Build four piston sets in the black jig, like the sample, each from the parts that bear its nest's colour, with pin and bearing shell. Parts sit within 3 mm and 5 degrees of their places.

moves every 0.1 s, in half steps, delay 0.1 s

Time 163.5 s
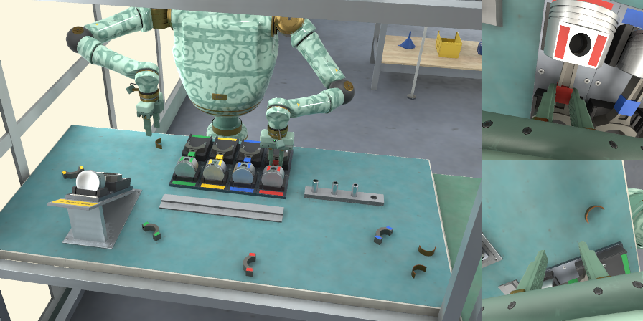C535 R425759668500600500534500594051e364688702 L536780644501600502401501516021e593728687

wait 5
L500500500500500500524
hold
hold
hold
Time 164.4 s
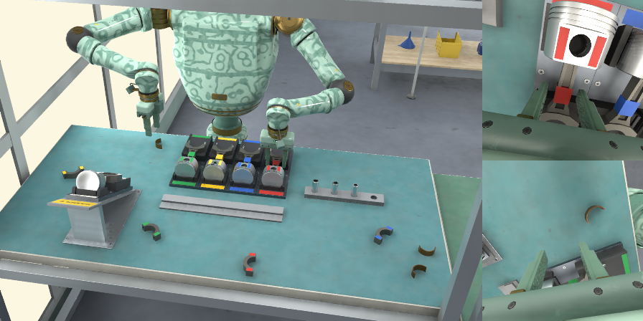C535 R425759667500600500534500594051e364688702 L536780644501600501401501516045e593728687

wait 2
L500488500500500500505
L502474499
L505458496
L513448495
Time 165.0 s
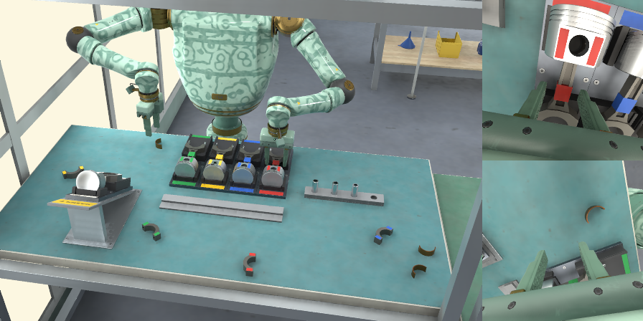C535 R425759667500600500534500594051e364688702 L536777644501600501401501516050e593727686

L534448481
L557456468
L572460459500500500500e531468507
L580464453e527472509
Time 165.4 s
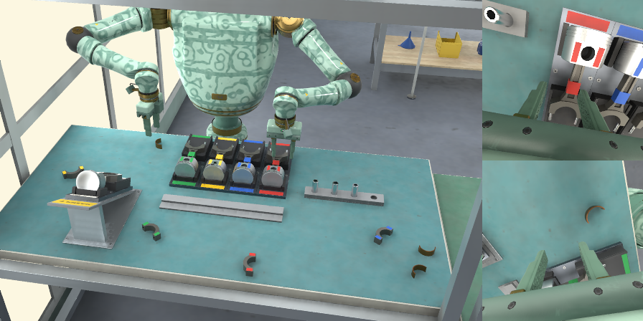C535 R425759667500600500534500594051e364688702 L543767639501600501401501516050e598719684

L584480452e523478510
L587494449e517486509
L589504448e511492507
L589510448e502498503
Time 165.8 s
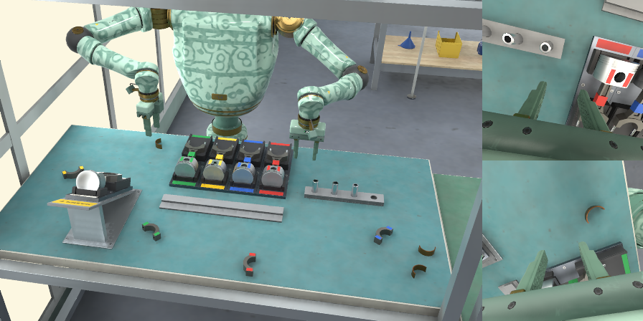C535 R425759667500600500534500594051e364688702 L561762629501600502401500516050e603714686

L587514449
L587518449
L585520449
L580520450496500498500
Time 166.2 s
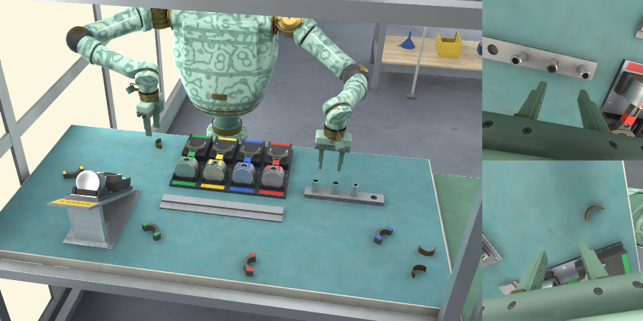C535 R425759667500600500534500594051e364688702 L580765618500600503401500516050e603714685

L569518458
L555514467
L537512479
L523508487
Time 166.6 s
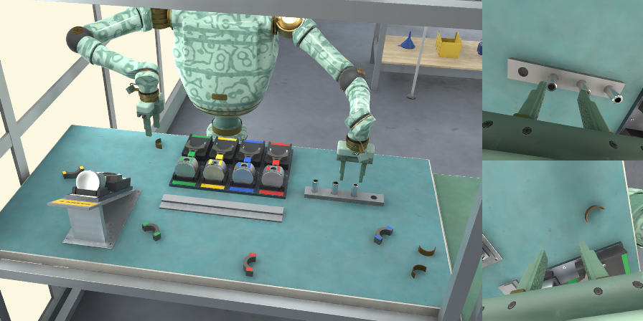C535 R425759667500600500534500594051e364688702 L595769609500600502401500517050e599714680

hold
L502500499
hold
hold
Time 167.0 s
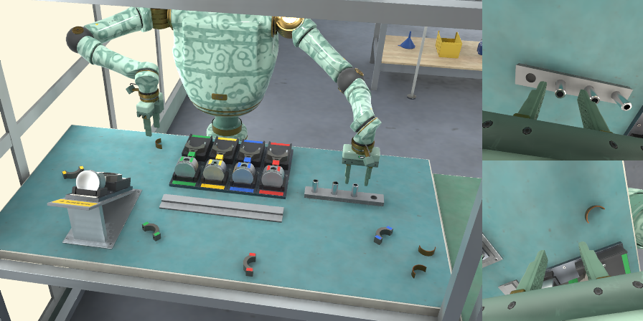C535 R425759667500600500534500594051e364688702 L598770607500600502401500517050e598714679

L501504504500500500492
L502508509
L502514519
L503518523
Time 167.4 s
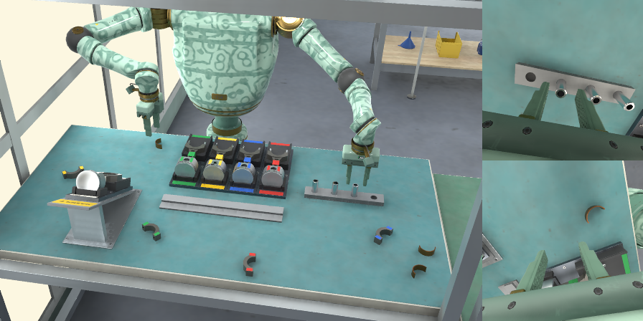C535 R425759667500600500534500594051e364688702 L599771608501600502401500517042e598714680

L505522519
L503524510
L501520504
L498514501
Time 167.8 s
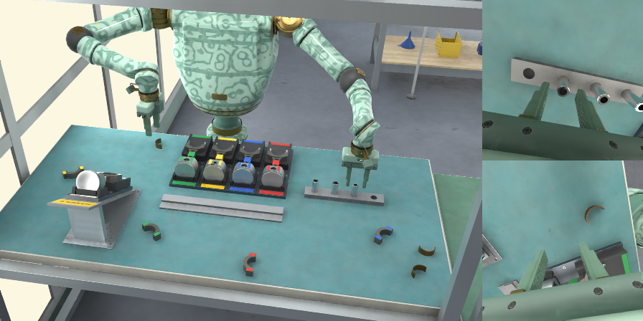C535 R425759667500600500534500594051e364688702 L600776612501600501401501517042e600716683

hold
hold
hold
L500500500500498500460
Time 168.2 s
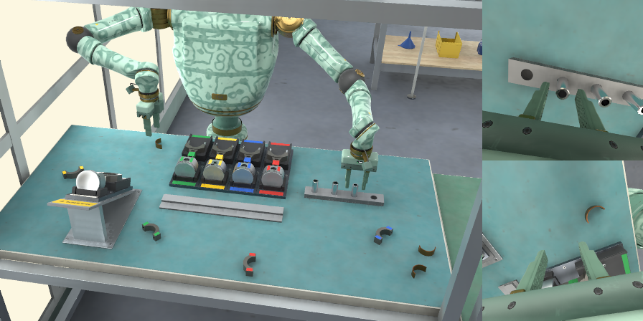C535 R425759667500600500534500594051e364688702 L599778612501600502401500517042e600717683

L500500500500498500460
L500498500500500500479
hold
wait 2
L500486503
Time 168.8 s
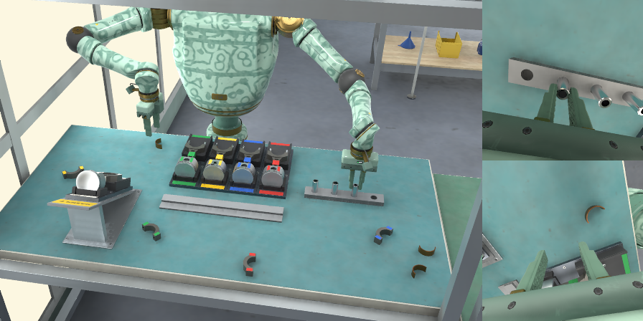C535 R425759667500600500534500594051e364688702 L599778612501600502401500516019e600717683

L497470502
L488446504
L473426508
L453420514
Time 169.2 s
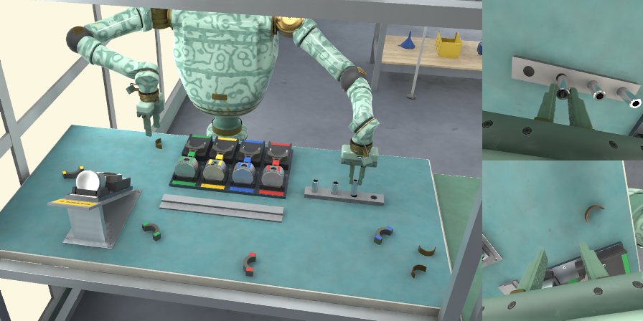C535 R425759667500600500534500594051e364688702 L598772612501600501401501516019e602715684

L432426517
L413444522
L399462526
L391476527e482504481
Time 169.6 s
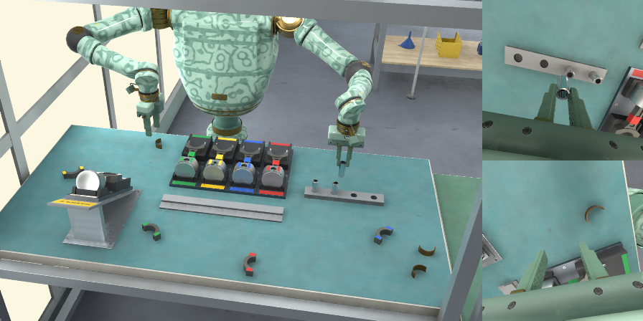C535 R425759667500600500534500594051e364688702 L585756615501600500401501516019e605709684

L390480528e475508474
L390484528
L389488526
L390494525
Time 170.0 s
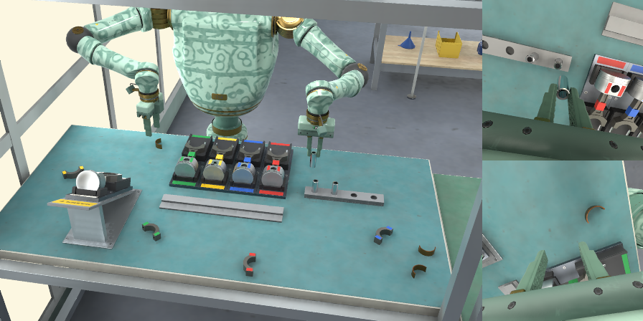C535 R425759667500600500534500594051e364688702 L561752621502600500401501516019e600710679

L393500526
L408510522e454518470
L430516517e458522479
L457520511e473520491
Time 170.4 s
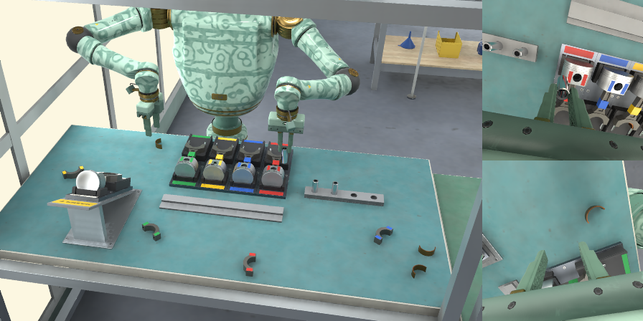C535 R425759667500600500534500594051e364688702 L539752625502600500401501516019e591712672

L481518505
L495512504
hold
hold
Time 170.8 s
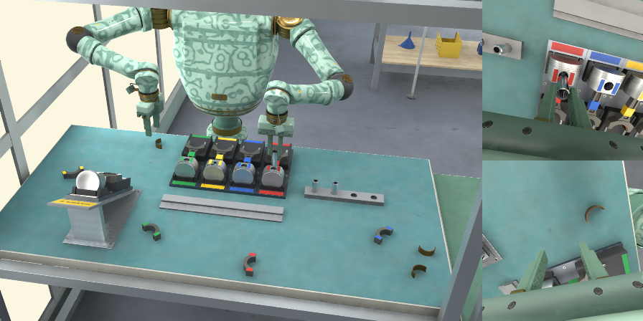C535 R425759667500600500534500594051e364688702 L533756627501600501401501516019e588715671

L500498500502500499500
L500502500
L499504498
L499506498
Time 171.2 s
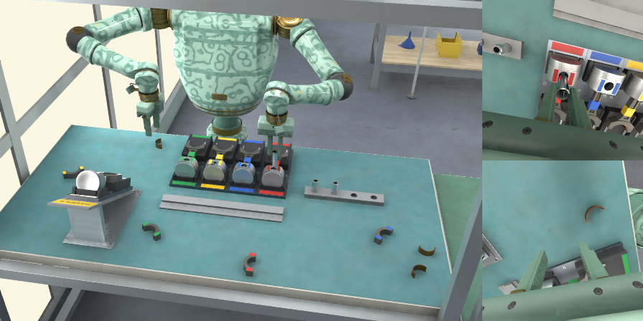C535 R425759667500600500534500594051e364688702 L533757627502600501401501516019e587715671

L499508498
L500510500
L500510500499500498500
L498510501
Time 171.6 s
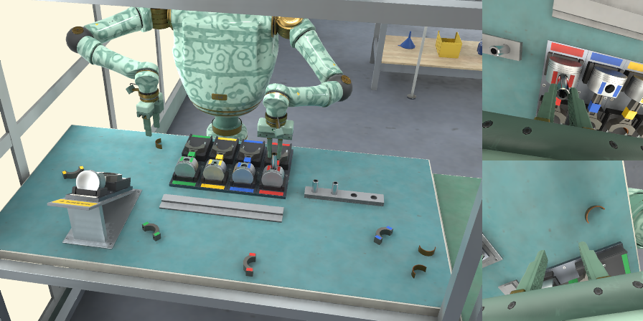C535 R425759667500600500534500594051e364688702 L533759626502600501401501516019e587716671

L498508501
L500508500
L500510500
L500510500
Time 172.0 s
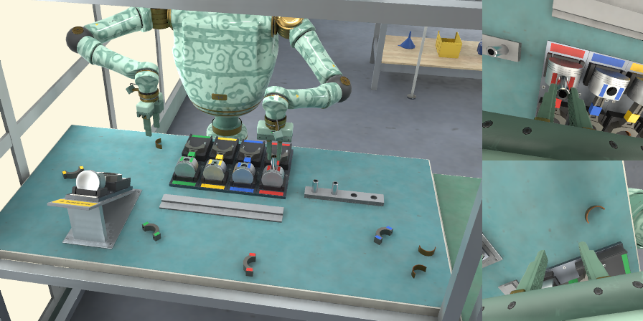C535 R425759667500600500534500594051e364688702 L533761626502600501401502516019e586718671

L500510500
L501510502
L501510502
L500508500
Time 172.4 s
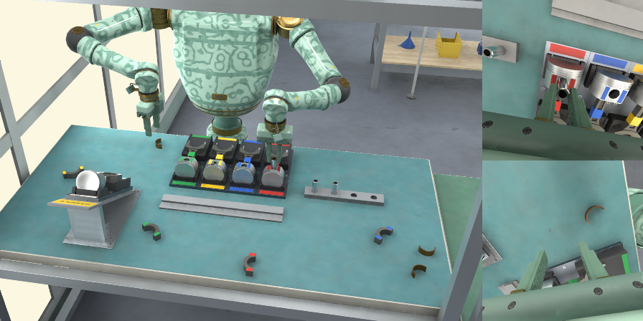C535 R425759667500600500534500594051e364688702 L533764626502600501401502516019e586719672

L500508500
L500510500
L500510500
L500510500498500501500
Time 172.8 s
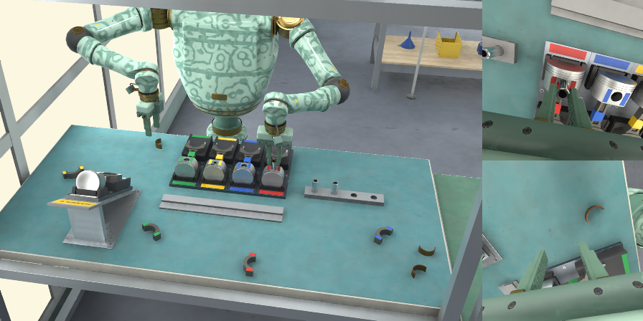C535 R425759667500600500534500594051e364688702 L533766626502600501401502516019e585720673

L500508500
L500508500
L500510500e495512507
L500510500
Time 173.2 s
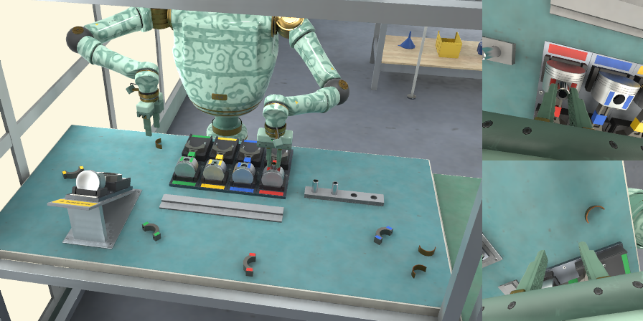C535 R425759667500600500534500594051e364688702 L533768626502600501401502516019e585722674

L500510500
L500508500
hold
L500502500
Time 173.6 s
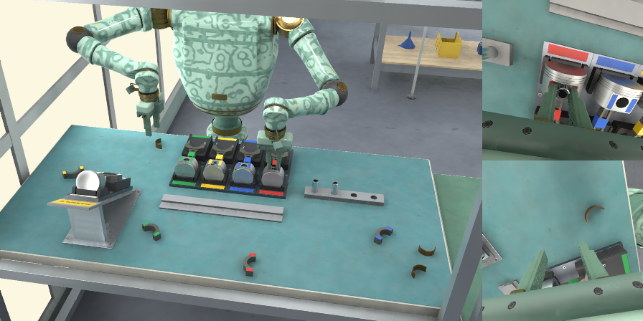C535 R425759667500600500534500594051e364688702 L533771627502600501401502516019e584724675

L500500500
hold
hold
L500500500500500500515
hold
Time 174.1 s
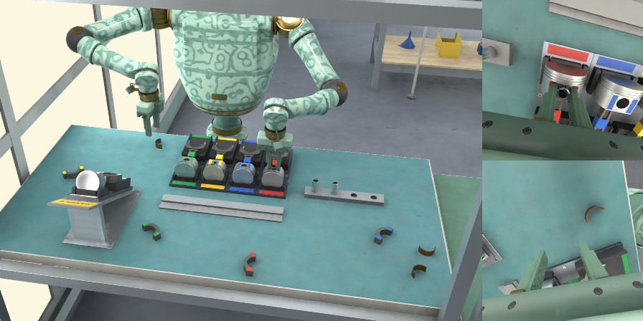C535 R425759667500600500534500594051e364688702 L533771627502600501401502516019e584724675

hold
hold
hold
hold
L500490500500500500516
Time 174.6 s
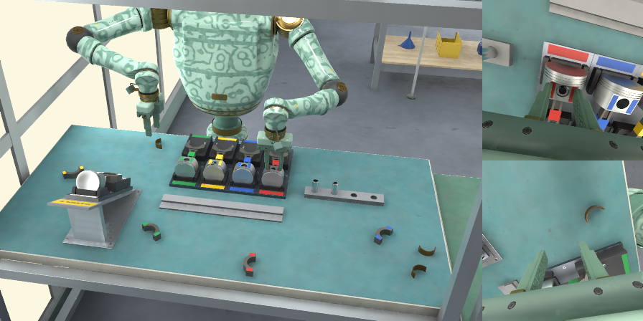C535 R425759667500600500534500594051e364688702 L533771626502600501401502516033e584724675

L503478500
L513466497
L525462493
L549472485
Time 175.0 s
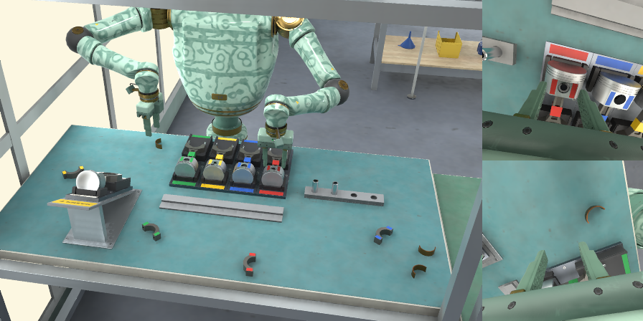C535 R425759667500600500534500594051e364688702 L534767626502600501401502516049e586721674

L570484476
L586492471e530490519
L595496469e529494521
L597506467
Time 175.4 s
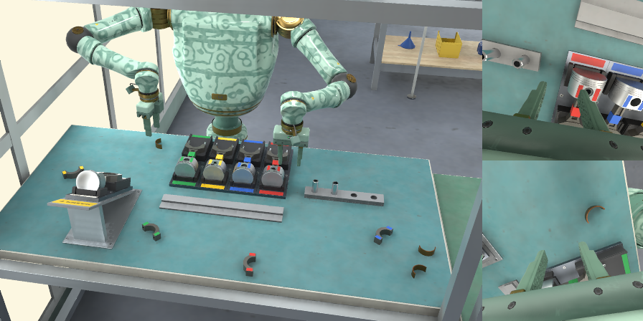C535 R425759667500600500534500594051e364688702 L545762622502600501401501516049e592717676

L594516467
L589522468
L585524472
L573522476
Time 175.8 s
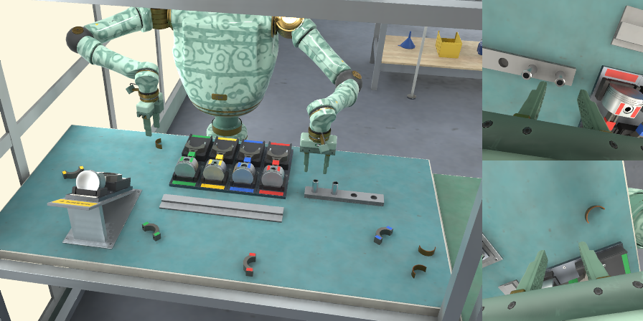C535 R425759667500600500534500594051e364688702 L568765614501600502401501516049e597716679

L558518480
L537514486
L521508491
L510504497
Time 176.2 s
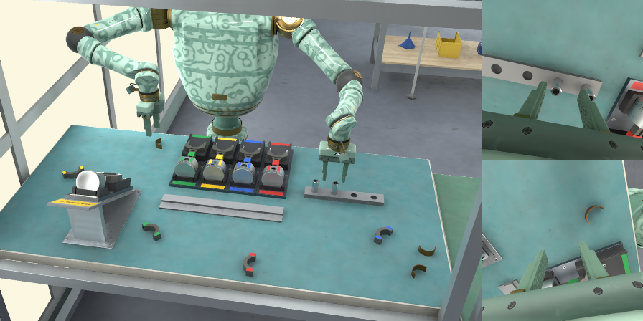C535 R425759667500600500534500594051e364688702 L581770610501600502401501516049e597716680

hold
hold
hold
L499502506498500501492
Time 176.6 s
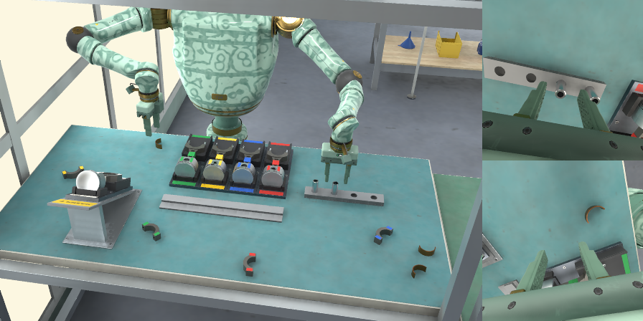C535 R425759667500600500534500594051e364688702 L583770610501600502401501516049e597716680

L500506510
L502514519
L502520522
L502524519
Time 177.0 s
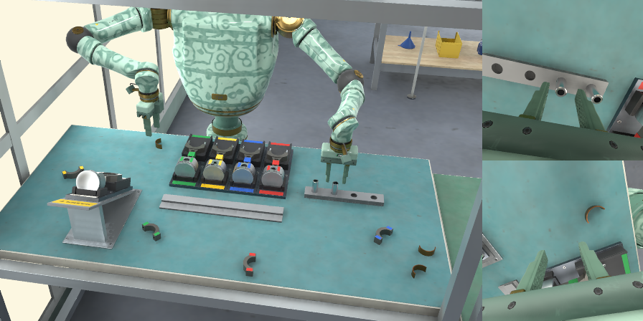C535 R425759667500600500534500594051e364688702 L583773612501600501401501516041e598717682

L503522510
L502518503
L498512501
L498506501
